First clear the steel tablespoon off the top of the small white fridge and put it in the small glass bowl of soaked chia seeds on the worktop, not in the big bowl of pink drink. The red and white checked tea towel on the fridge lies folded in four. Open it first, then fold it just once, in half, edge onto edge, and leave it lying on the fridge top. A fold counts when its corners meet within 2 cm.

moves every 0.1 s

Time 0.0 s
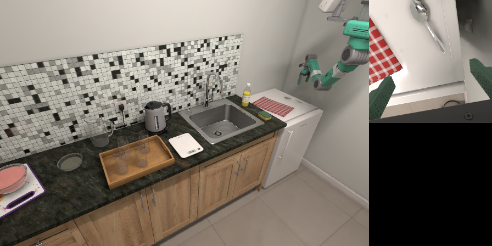C534 R783694701500600500587500549110e772662619

R500500500500500500460
R501508501500498500460
R503520502501495501460
R504533503502492501479
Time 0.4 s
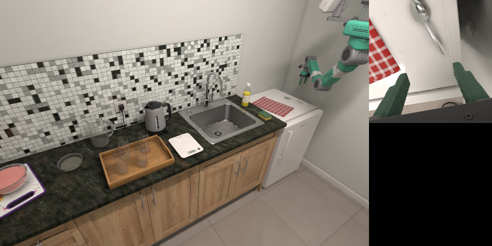C534 R784700702499600500585500553060e773662619

R505542503502489501500
R505547504502487502500
R507549505502487502500
R507547504503488502500
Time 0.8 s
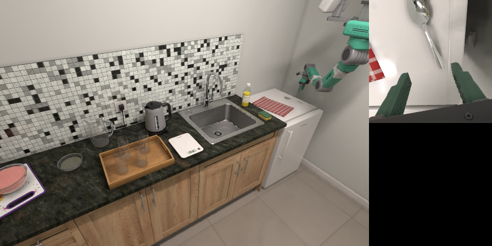C534 R786719703497600502574501567060e774664617

R505542504503490501500
R504532502502492501500
R503522503502494501500
R502513502
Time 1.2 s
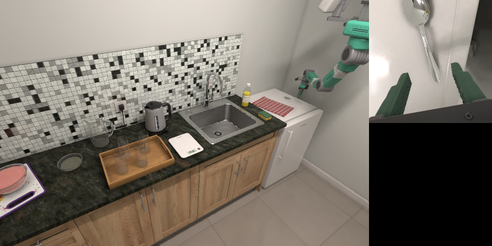C534 R788731704495600504567500574060e776663617

R500506500501498500500
hold
R500500500500500500500
hold
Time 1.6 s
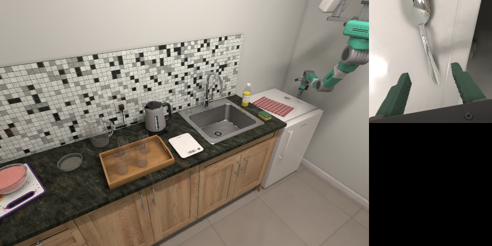C534 R788731704495600505566500575060e776663617

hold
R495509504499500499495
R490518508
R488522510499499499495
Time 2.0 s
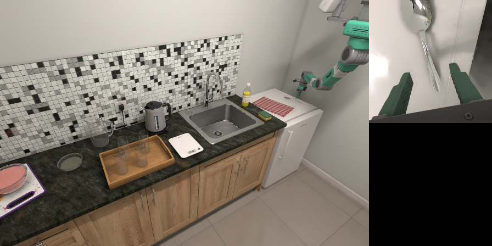C534 R785736707496600504566500575052e775662620

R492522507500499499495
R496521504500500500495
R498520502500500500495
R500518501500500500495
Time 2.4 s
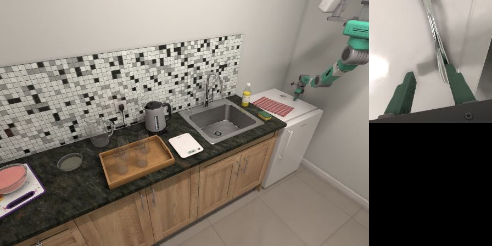C534 R783745708496600503566500575042e775657625

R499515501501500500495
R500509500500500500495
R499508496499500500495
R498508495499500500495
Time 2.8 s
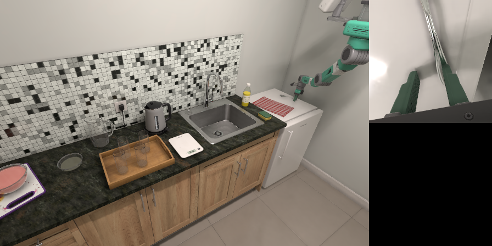C534 R784746710497600505566499575032e775655627

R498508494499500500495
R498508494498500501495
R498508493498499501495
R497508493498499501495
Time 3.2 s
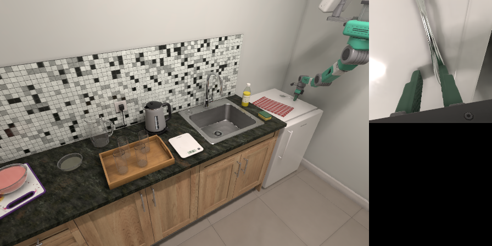C534 R784746710496600506566498575023e775656626

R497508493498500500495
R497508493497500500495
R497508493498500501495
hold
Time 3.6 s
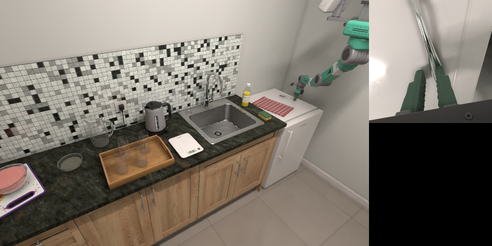C534 R784746710496600506566498575017e775656626

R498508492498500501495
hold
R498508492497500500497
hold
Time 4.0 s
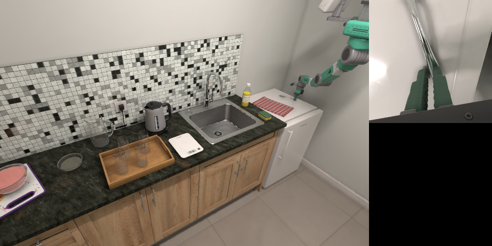C534 R784746710496600505566499575009e775656626

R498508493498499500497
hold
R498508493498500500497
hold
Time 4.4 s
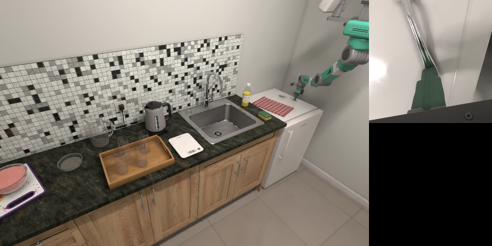C534 R784746710496600505566499575000e775656627

hold
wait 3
R497495493498499500540
R496482495498499500540
R491472505498497499540
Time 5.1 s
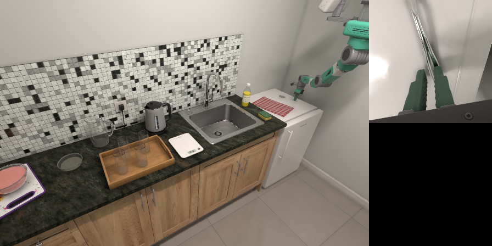C534 R783743708496600503565500576023e775658625

R487471516498496498527
R484479518498495497500
R486489514498496497500
R491496508498497498500
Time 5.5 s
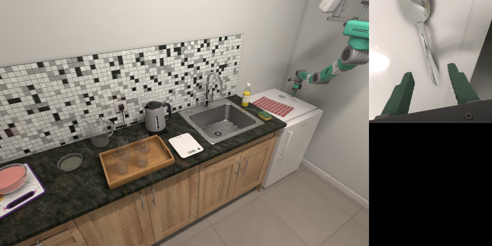C534 R777734714500600501561499579050e772652631

hold
hold
hold
hold
R500500501
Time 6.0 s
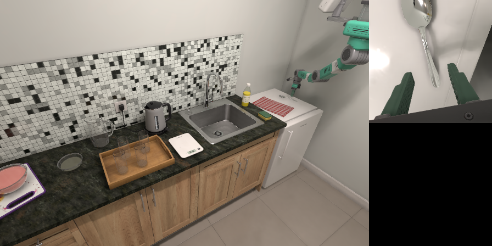C534 R777734715500600500560500580050e772650632

Re500505499
Re500512497
R500500499e500519494
Re500521494
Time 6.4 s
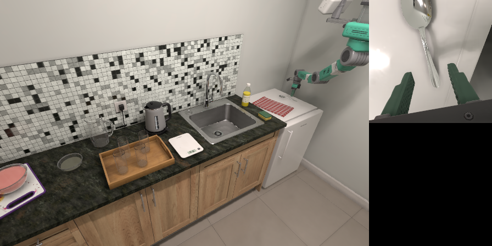C534 R777734715500600500560500580050e772654632

Re501523495
Re501525496
Re500525496
Re500524497
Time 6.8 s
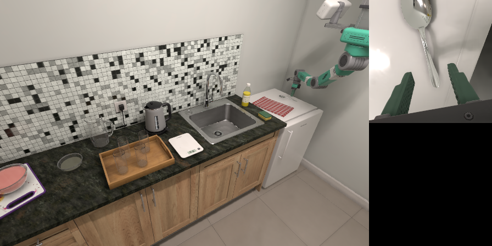C534 R777734715500600500560500580050e772664629

Re500522498
Re500519499
Re500515500
R499501500e500511500
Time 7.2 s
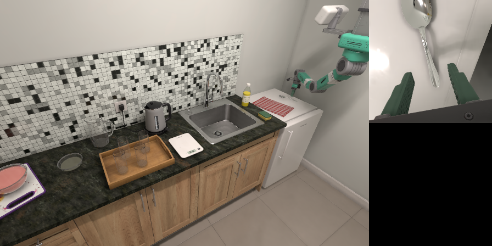C534 R777734715500600500560500580050e772672629

Re500507500
R500501500
hold
hold
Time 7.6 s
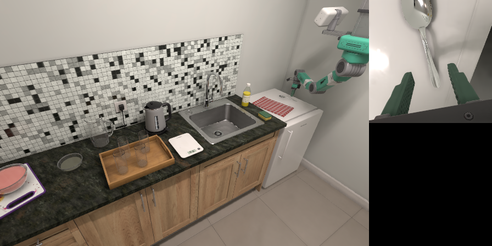C534 R777734715500600500560500580050e772674629

hold
R496510503500500500495
R493520506
R493524506500500500495
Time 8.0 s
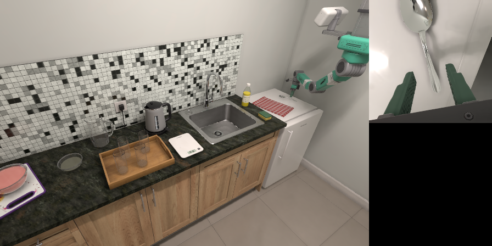C534 R775738716500600500560500580045e772672630

R496522504
R498518502501500500495
R499516501
R500510500500500500495
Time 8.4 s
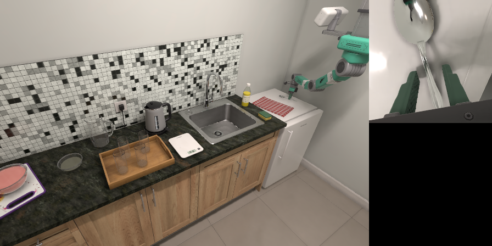C534 R774746717500600500560500580035e771670633

R500504501
R500500501500500500496
hold
R500500499500500500495
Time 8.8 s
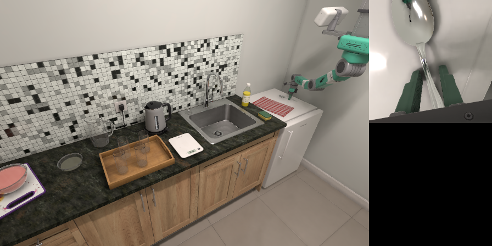C534 R774747718500600500560500580026e771669633

R500500500
R500500500500500500495
hold
R500500500500500500495
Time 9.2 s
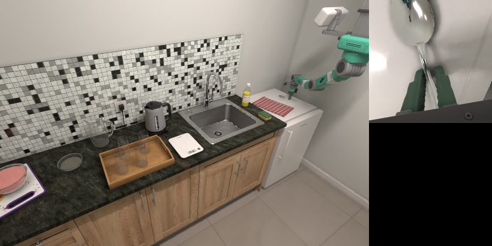C534 R774747718500600500560500580016e771669633

hold
R500500500500500500497
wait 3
R500500500500500500497
hold
hold
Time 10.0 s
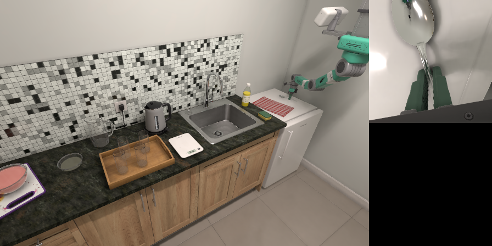C534 R774747718500600500560500580009e771669633

R500485500
R500470500
R497456497
R493451491500501500500
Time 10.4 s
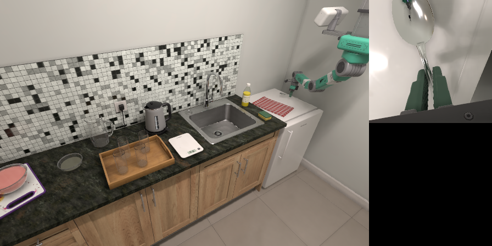C534 R774737717500600500560500580009e771672631

R485451482
R479458474500502501500
R472466465499502501500
R470474462499503500500
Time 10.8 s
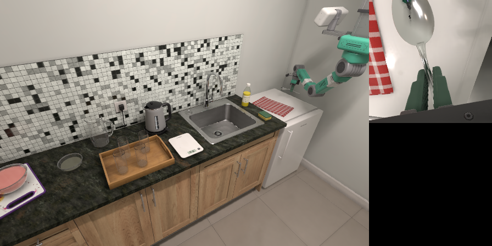C534 R766719708500600501562499579009e768679623

R477483471
R486490483
R491489495501501501500e516501499
R491493493500501501500e538497501
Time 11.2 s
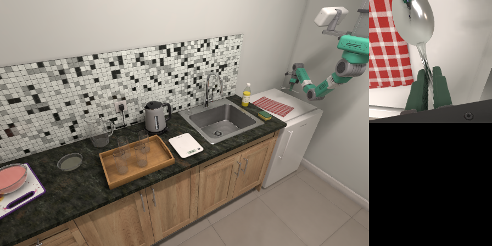C534 R759713700500600502563499577009e768683618

R494497489499501500500e545496501
R494499486e535496500
R492497488e524496500
R492495490499501501500e519495500
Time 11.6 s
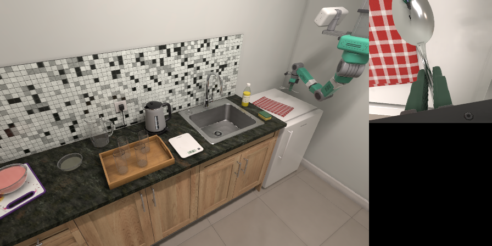C534 R756712695500600501564499577009e782682618

R488492485e524493502
R478485474500502500500e534488503
R471480463500503500500e538484505
R467478458499503501500e532481507
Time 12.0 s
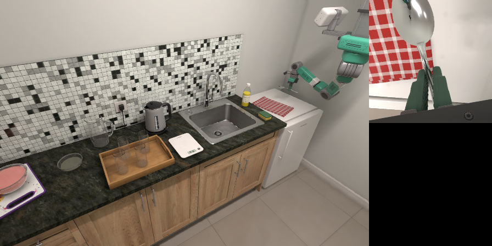C534 R748706686501600502566498575009e794678618

R467478458498503501500e524480510
R467477458e517479513
R467477459499503501500e511480516
R466477458499503501500e505479519
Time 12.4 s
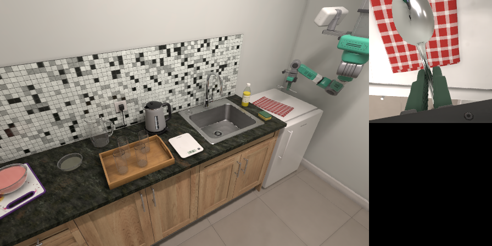C534 R735697669500600501569499572009e801670623

R466477459499503501500e501475523
R466476459499503500500e498470527
R467476459499503500500e493465531
R466476459500503501500e488461532
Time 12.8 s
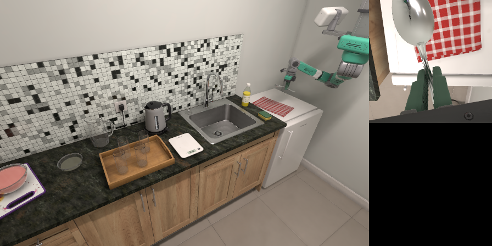C534 R722688653501600501572499569009e801658634

R466477460500503501500e483458533
R465477459499503501500e476454533
R466477460e470449532
R468477461499502501500e468444529
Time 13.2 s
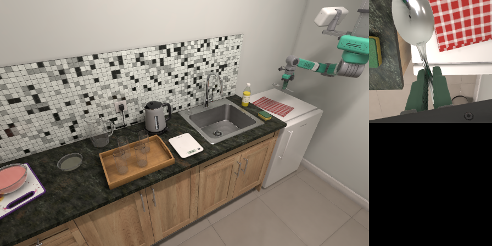C534 R708679637500600501575499567009e792640647

R472480466499503501500e466448522
R476484473e470464514
R482488480e477479508
R488492486500501501500e484492504
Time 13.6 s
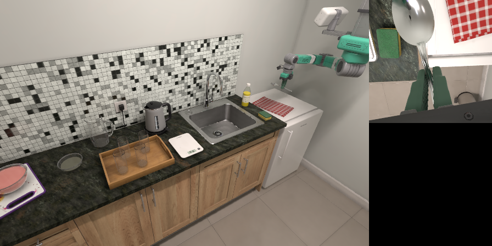C534 R699673625500600500576500564009e780624654

R493494491
R496497496
hold
hold
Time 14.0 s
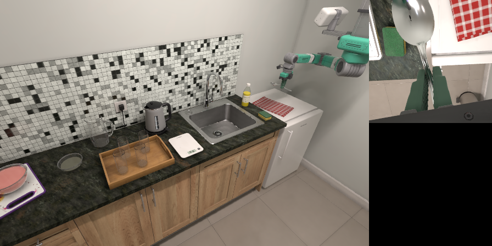C534 R697671623500600501577500564009e777624654

hold
R500500500 B500501500
B500505500
B500511500
B500518500
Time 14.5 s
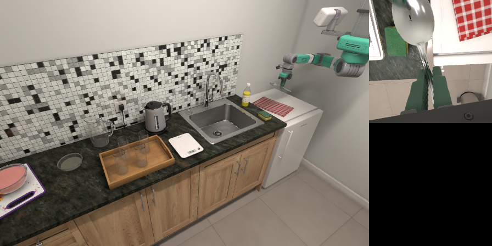C534 R695671622500600500577500564009e776624653

B500524500
B500530500
B500536500
B500542500
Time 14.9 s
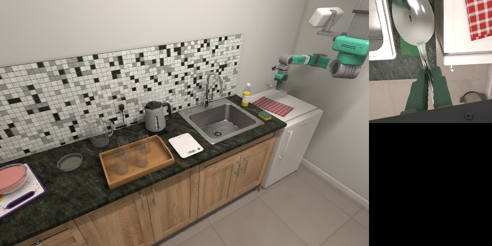C534 R683671615499600500577500564009e765624647

B500547500
B500552500
B500557500
B500561500
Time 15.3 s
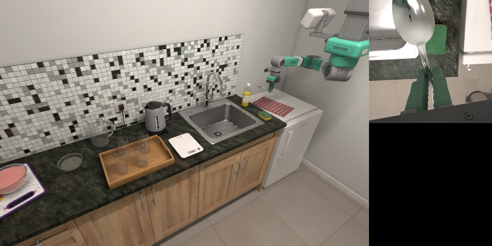C534 R664671604499600500577500564009e747624637

B500564500
B500568500
B500571500
B500574500
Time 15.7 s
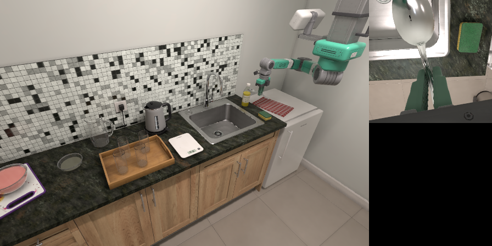C534 R640671590499600500577500564009e723624623

B500575500
B500576500
B500578500
B500577500
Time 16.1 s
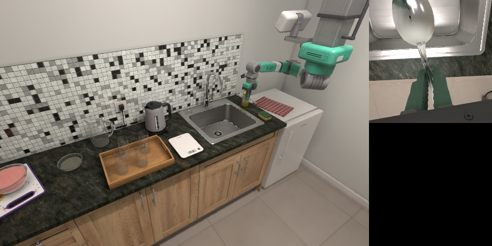C534 R612671574499600500577500564009e696624607

B500577500
B500576500
B500575500
B500573500
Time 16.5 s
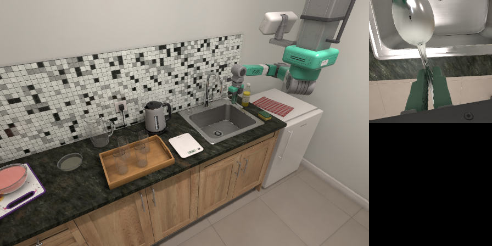C534 R584671559499600500577500564009e668624592

B500570500
B500568500
B500565500
B500561500
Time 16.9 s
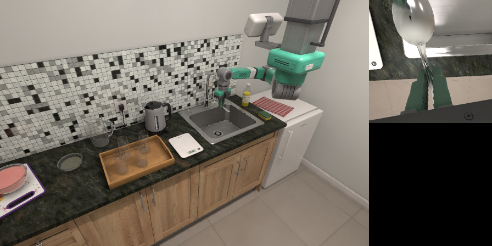C534 R560671545500600501577500564009e643624578

B500557500
B500552500
B500547500
B500541500
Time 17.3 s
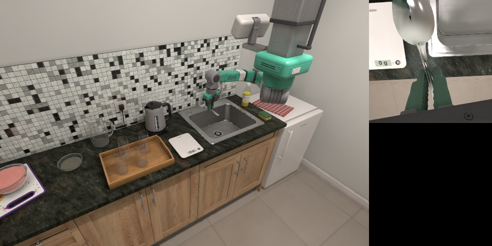C534 R542671534499600500577500564009e624624567

B500535500
B500530500
B500524500
B500518500
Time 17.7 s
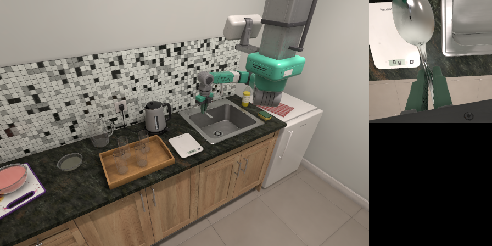C534 R532671528499600500577500564009e613624560

B500511500
B500505500
B500504500
B500508500
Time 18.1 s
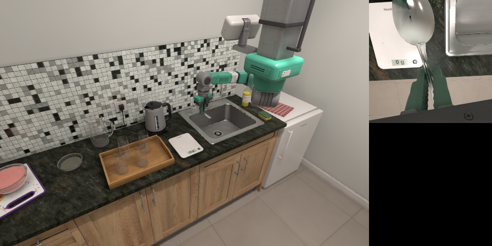C534 R530671527500600501577500564009e610624559

B500514500
B500521500
B500527500
B500533500
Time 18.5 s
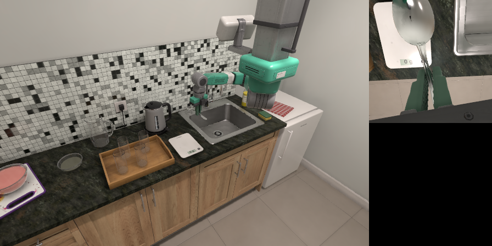C534 R522671523500600500577500564009e603624555

B500539500
B500545500
B500550500
B500554500
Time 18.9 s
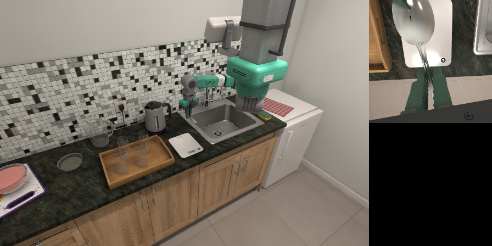C534 R505671513499600500577500564009e588624546

B500558500
B500562500
B500567500
B500570500
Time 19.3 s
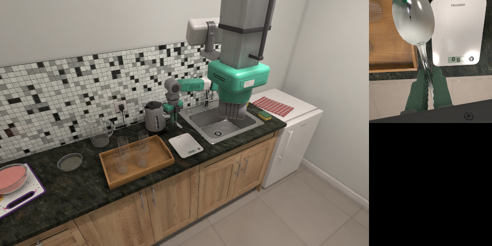C534 R483671500499600500577500564009e566624533

B500572500
B500574500
B500575500
B500577499
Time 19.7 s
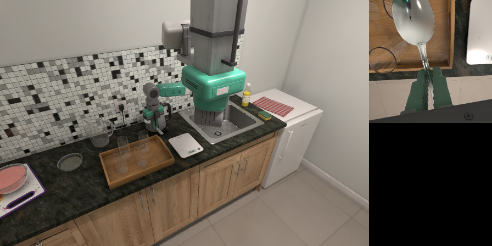C534 R456671485499600500577500564009e539624518

B500577500
B500577500
B500578500
B500576500
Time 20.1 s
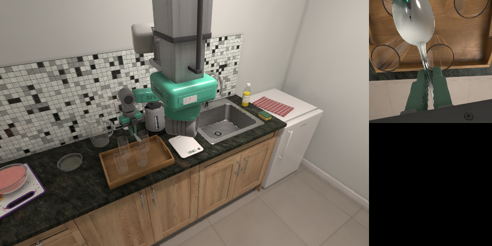C534 R428671469499600500577500564009e511624502

B500574500
B500572500
B500570500
B500566500
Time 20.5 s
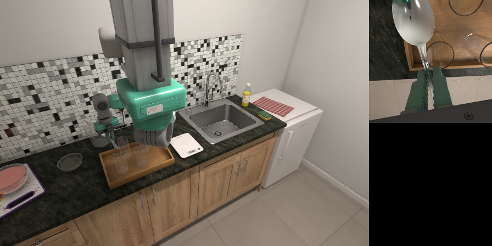C534 R402671455500600501577500564009e485624487

B500564500
B500560500
B500555500
B500549500
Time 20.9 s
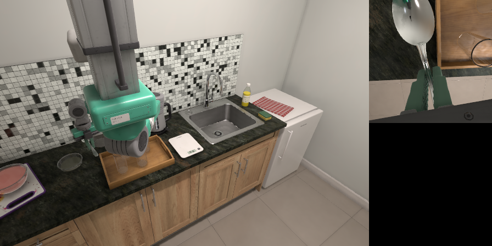C534 R381671443500600501577500564009e464624475

B500545500
B500539500
B500534500
B500528500
